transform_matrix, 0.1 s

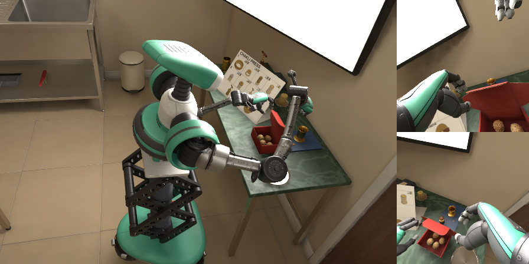R 588 1 1109, -4 43 -90, 100 0 -4, 30, tips 15 25 124, 24 69 125, 7 69 125, -10 40 66, -21 39 60. L 559 164 979, 58 -2 -82, -79 -27 -55, 30, tips 15 -25 124, 24 -69 125, 7 -69 126, -10 -40 67, -22 -39 59. Base. Camera -182 -894 1920, 24 69 -68, 96 -25 10
right matrix: 0.015 0.999 -0.036 0.588 0.905 0.001 0.426 0.001 0.425 -0.039 -0.904 1.109; gripper: 0.030; thumb: 0.015 0.025 0.124; index: 0.024 0.069 0.125; middle: 0.007 0.069 0.125; ring: -0.010 0.040 0.066; little: -0.021 0.039 0.060
left matrix: 0.214 -0.790 0.575 0.559 -0.961 -0.274 -0.020 0.164 0.173 -0.549 -0.818 0.979; gripper: 0.030; thumb: 0.015 -0.025 0.124; index: 0.024 -0.069 0.125; middle: 0.007 -0.069 0.126; ring: -0.010 -0.040 0.067; little: -0.022 -0.039 0.059
base: 0.000 0.000 0.000

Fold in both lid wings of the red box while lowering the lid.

right matrix: 0.020 1.000 -0.025 0.593 0.904 -0.007 0.427 -0.011 0.427 -0.031 -0.904 1.055; gripper: 0.029; thumb: 0.015 0.024 0.124; index: 0.024 0.068 0.125
left matrix: 0.206 -0.910 0.361 0.572 -0.946 -0.280 -0.166 0.187 0.252 -0.307 -0.918 0.984; gripper: 0.029; middle: 0.007 -0.069 0.125; ring: -0.010 -0.041 0.067; little: -0.021 -0.040 0.060
